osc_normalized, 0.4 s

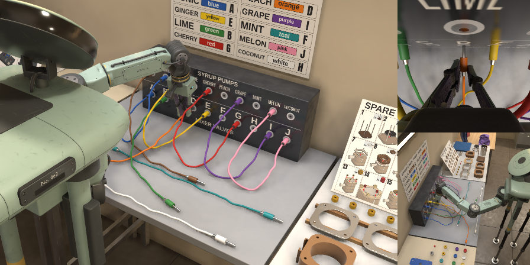R 843 95 88, 24 0 -97, 1 -100 0, 15. Base. Camera -423 -712 923, 73 43 -52, 53 -85 4

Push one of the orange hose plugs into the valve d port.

[0.064, -0.001, 0.000, 0.000, 0.000, 0.000, 1.00, 0.000, 0.000, 0.000]
